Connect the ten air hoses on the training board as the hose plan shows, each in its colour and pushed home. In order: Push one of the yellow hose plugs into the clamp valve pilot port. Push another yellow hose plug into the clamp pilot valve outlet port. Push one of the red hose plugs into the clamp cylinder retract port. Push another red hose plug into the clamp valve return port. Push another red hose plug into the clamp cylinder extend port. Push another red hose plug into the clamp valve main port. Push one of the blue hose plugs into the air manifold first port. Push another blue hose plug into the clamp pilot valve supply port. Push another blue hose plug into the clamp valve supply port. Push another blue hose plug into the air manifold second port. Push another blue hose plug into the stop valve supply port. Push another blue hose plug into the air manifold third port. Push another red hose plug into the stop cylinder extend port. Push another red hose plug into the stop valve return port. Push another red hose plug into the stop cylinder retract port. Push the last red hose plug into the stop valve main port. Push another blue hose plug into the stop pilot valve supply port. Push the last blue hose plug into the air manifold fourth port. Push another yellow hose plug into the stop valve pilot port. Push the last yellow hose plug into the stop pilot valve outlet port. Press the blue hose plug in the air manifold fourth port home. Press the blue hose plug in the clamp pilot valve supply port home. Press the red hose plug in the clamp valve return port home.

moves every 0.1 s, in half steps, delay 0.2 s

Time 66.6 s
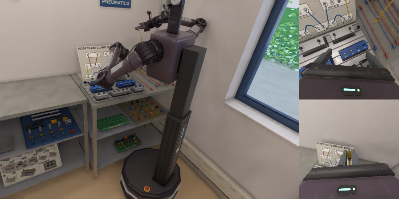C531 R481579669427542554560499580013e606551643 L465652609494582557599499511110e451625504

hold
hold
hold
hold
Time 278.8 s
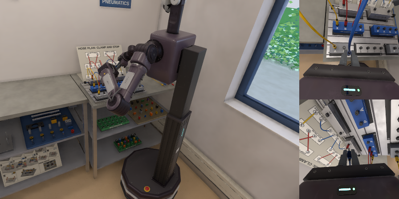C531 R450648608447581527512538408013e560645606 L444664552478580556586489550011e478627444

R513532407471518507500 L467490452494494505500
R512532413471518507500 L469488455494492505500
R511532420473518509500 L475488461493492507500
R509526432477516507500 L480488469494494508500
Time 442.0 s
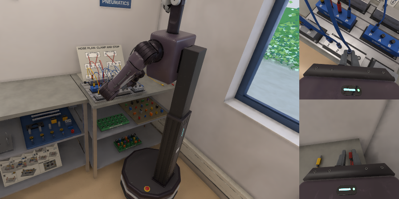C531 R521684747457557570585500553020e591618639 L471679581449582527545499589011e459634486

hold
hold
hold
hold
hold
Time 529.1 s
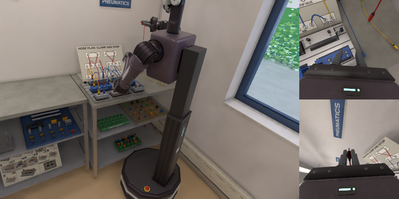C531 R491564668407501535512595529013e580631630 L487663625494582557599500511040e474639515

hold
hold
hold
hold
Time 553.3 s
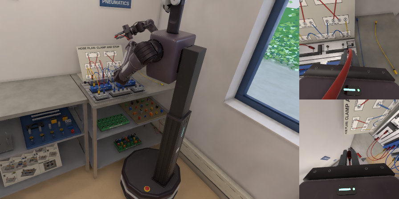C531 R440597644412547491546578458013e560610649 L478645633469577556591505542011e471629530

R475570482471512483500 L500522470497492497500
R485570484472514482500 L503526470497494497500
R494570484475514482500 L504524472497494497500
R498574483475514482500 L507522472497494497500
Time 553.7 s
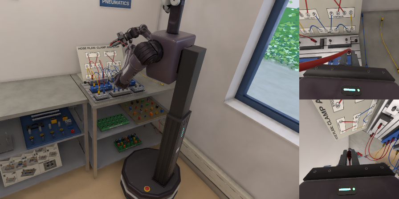C531 R433613641417554485551560438013e553616644 L477650627467578552588505548011e474634526

R504572483477516481500 L510520475
R509570483478518479500 L512520475500496497500
R514568482480518478500 L514518477499496496500
R518566484480518478500 L515518478499498496500
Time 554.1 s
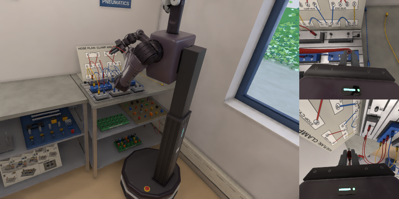C531 R432629639424563484550540423013e551620641 L479655622466580550586505551011e474637521

R520564487481520479500 L515514478500498497500
R520564487483520478500 L515512478500498497500
R522562485484520477500 L514510479500498497500
R525558483484520477500 L511508482500498497500
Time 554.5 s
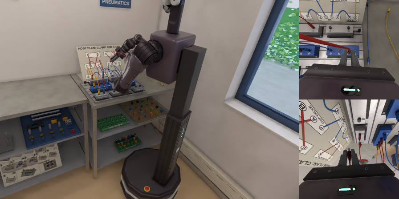C531 R436644636433572484542519411013e552623638 L482659617468581549585502553011e475639517

R522548485487518480500e497494503 L511506485502498496500
R517536489489516483500e498484513 L509504486
R513534493493510490500e505488514 L508504488
R512538492 L506504489e500500503
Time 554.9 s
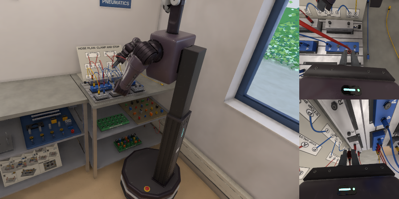C531 R440657634443580484530503405013e551624637 L484661614469582549584500554011e475640514

R506534495 L506500492
R502526496
R500514494
L500498497
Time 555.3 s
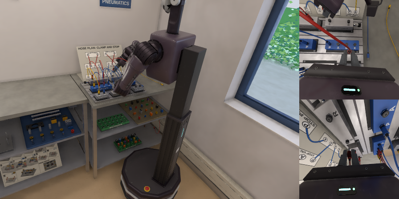C531 R442665633445582484528500404013e554624638 L486662612469582549584500554011e475640513

hold
hold
R501498499
R499502501
R497506503
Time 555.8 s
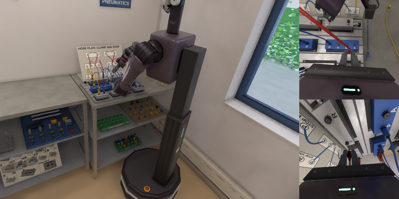C531 R441666633445582484528500404013e554625638 L486662612469582549584500554011e476641513

R497508503
R498508504
R500508503
R500508500
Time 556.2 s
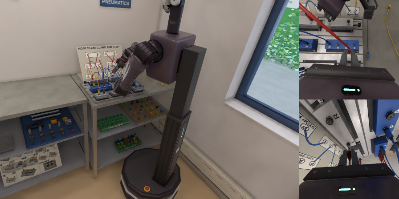C531 R441668634445582484528500404013e554625638 L486662612469582549584500554011e476640513

R500508497
R500508497
R500506497
R500504497
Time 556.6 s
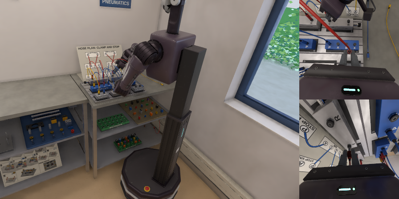C531 R441670635445582484528500404013e554625637 L486662612469582549584500554011e476640513

R500508497
R500510497
R500498497
hold
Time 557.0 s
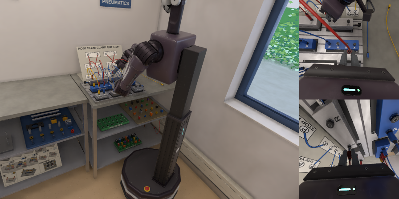C531 R440670635444581484528500404013e554625637 L486661612469582549584500554011e476640513

hold
hold
hold
hold
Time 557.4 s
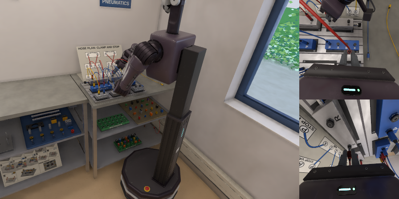C531 R440670635445582484528500404013e553625637 L485662612469582549584500554011e476640513

R501500499
R501504499
hold
R501506499
hold
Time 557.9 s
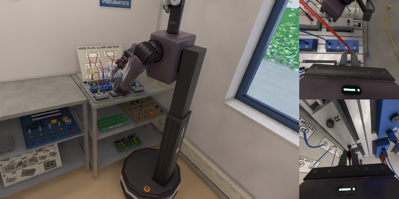C531 R440670635444581484528500404013e554625637 L486662612469582549584500554011e476640513

hold
R501508499
R503508497
hold
R502506496
R500506497
hold
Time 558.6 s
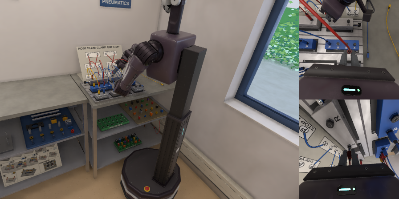C531 R440670635444581484528500404013e554625637 L486662612469582549584500554011e476640513

R500506500
hold
hold
R501506501
R504506502
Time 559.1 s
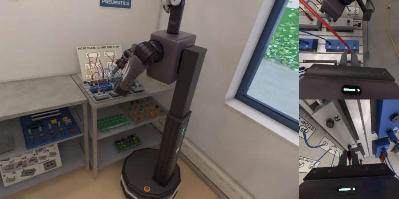C531 R440670635444581483528500404013e554625637 L486662612469582549584500554011e476640513

hold
R506506500
R507506499
hold
R507508496
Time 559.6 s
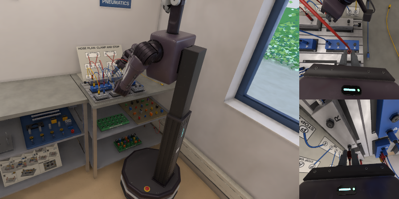C531 R440670635444581483528500404013e554625637 L485662612469582549584500554011e476640513

hold
R507508493
hold
R503508494
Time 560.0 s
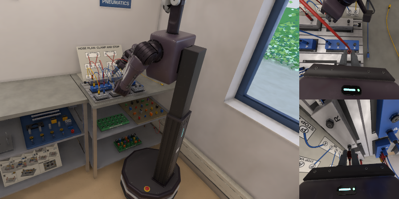C531 R440670635443581484528500404013e555625637 L486662612469582549584500554011e476640513

R502504496
R503504497
R503504497
hold
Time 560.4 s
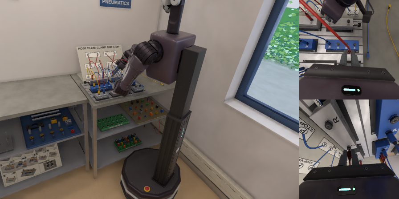C531 R441671634444581484528500404013e554626637 L486662612469582549584500554011e476640513

R503506497500500500500
R503510497
R503510497
R500510497
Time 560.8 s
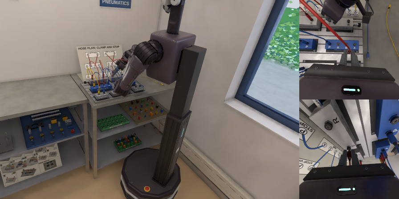C531 R441671634444581484528500404013e555626637 L486662612469582549584500554011e476640513

R500512497500500500500
R500512497
R500514497
R500516497
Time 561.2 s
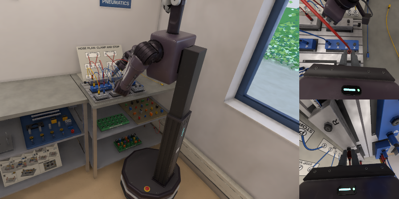C531 R441672634443580483528500404013e555626636 L486661612469582549584500554011e476640513

R502516496
R502516496500500500500
hold
R502512496
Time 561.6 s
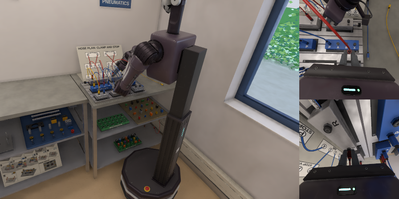C531 R441673634443580483528500404013e555626636 L486662612469582549584500554011e475640513

hold
R502514496499498499500
R502516496
R499500499501500499500
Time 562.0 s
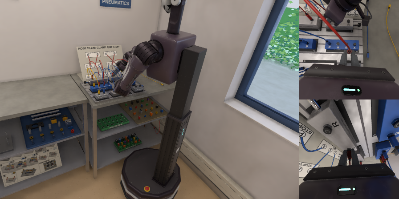C531 R441673634442580483528500404013e556627636 L486662612469582549584500554011e476640513

R499500499501502499500
hold
hold
hold
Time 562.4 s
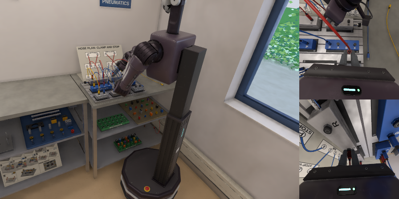C531 R441673634442580483528499404013e556627636 L485662612469582549584500554011e476640513

R499498499
hold
R499494499
R500492497
hold
R500490497
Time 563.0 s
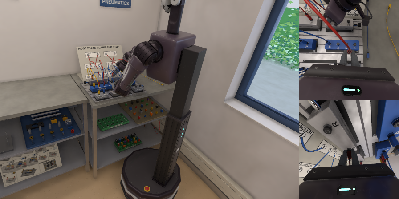C531 R441673634442580483528499404013e556627636 L485662612469582549584500554011e476641513

hold
R502496496500500500500
R500496497501500501500
hold
hold
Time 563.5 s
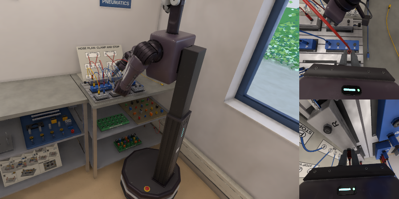C531 R441673634443580483528500404013e556627636 L486662612469582549584500554011e476641513

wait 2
R500496497499500501514
R500496497499500501509
hold
R500496497501500501500
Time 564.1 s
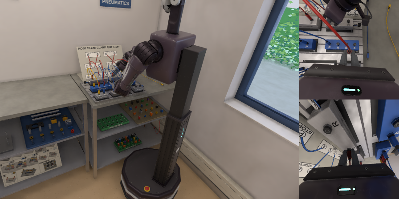C531 R441673634442580483528499404013e556627636 L486662612469582549584500554011e476641513

R503502497
hold
hold
R506492500
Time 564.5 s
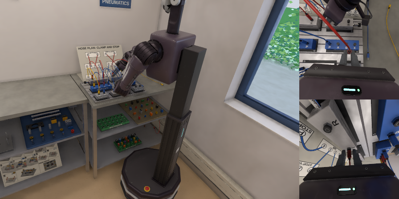C531 R440673634442580483528500404022e556627636 L486662612469582549584500554011e476640513

R514478503
R522460504
R530448503
R524458502
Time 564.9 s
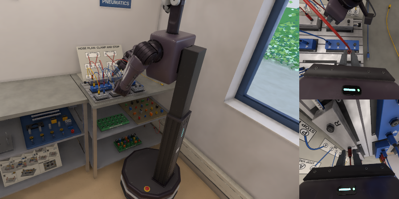C531 R442670635442580483528500404022e557626637 L485662612469582549584500554011e476640513

R510480499
hold
hold
hold
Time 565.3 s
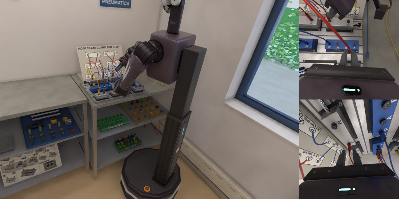C531 R446663636442580483528500404022e560624639 L486662612469582549584500554011e476640513

hold
R519476512503494503500
R536458524505486506500
R533462527510478507500
